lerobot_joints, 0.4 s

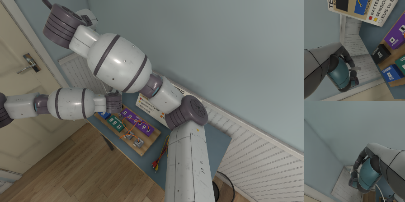R joints 94 3 -57 98 23 -87 120, 757 283 627, 40 75 -53, 88 -47 0, 3, tips 26 40 134, 28 70 136, 9 56 78. L joints 89 42 -94 109 17 -94 37, 731 238 208, 16 77 -62, -96 26 8, 0, tips 23 -42 133, 27 -72 135, 8 -54 82. Torso joints 523. Base. Camera 233 -125 910, 60 9 -80, 18 -98 3
{"right_j1.pos": 94.1, "right_j2.pos": 3.3, "right_j3.pos": -56.7, "right_j4.pos": 97.8, "right_j5.pos": 23.3, "right_j6.pos": -86.7, "right_j7.pos": 119.8, "right_grip.pos": 2, "right_thumb_x.pos": 26.3, "right_thumb_y.pos": 40.1, "right_thumb_z.pos": 133.7, "right_index_x.pos": 27.6, "right_index_y.pos": 70.3, "right_index_z.pos": 136.4, "right_middle_x.pos": 9.0, "right_middle_y.pos": 56.5, "right_middle_z.pos": 78.4, "left_j1.pos": 89.4, "left_j2.pos": 41.6, "left_j3.pos": -93.8, "left_j4.pos": 108.7, "left_j5.pos": 17.5, "left_j6.pos": -94.2, "left_j7.pos": 36.6, "left_grip.pos": 0, "left_thumb_x.pos": 23.3, "left_thumb_y.pos": -42.3, "left_thumb_z.pos": 132.6, "left_index_x.pos": 26.9, "left_index_y.pos": -72.0, "left_index_z.pos": 135.3, "left_middle_x.pos": 8.4, "left_middle_y.pos": -54.2, "left_middle_z.pos": 82.0, "t1.pos": 523.1, "forward.pos": 0.0, "left.pos": 0.0, "turn_left.pos": 0.0}

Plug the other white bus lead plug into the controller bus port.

{"right_j1.pos": 87.8, "right_j2.pos": 9.3, "right_j3.pos": -59.3, "right_j4.pos": 109.3, "right_j5.pos": 20.3, "right_j6.pos": -88.6, "right_j7.pos": 123.4, "right_grip.pos": 0, "right_thumb_x.pos": 27.3, "right_thumb_y.pos": 55.0, "right_thumb_z.pos": 126.2, "right_index_x.pos": 29.8, "right_index_y.pos": 56.3, "right_index_z.pos": 128.4, "right_middle_x.pos": 9.0, "right_middle_y.pos": 56.3, "right_middle_z.pos": 77.8, "left_j1.pos": 84.9, "left_j2.pos": 40.7, "left_j3.pos": -99.3, "left_j4.pos": 114.7, "left_j5.pos": 5.1, "left_j6.pos": -94.8, "left_j7.pos": 44.8, "left_grip.pos": 0, "left_thumb_x.pos": 27.1, "left_thumb_y.pos": -60.6, "left_thumb_z.pos": 123.7, "left_index_x.pos": 30.8, "left_index_y.pos": -54.7, "left_index_z.pos": 125.4, "left_middle_x.pos": 8.4, "left_middle_y.pos": -54.7, "left_middle_z.pos": 79.6, "t1.pos": 522.9, "forward.pos": -0.1, "left.pos": 0.0, "turn_left.pos": 0.0}
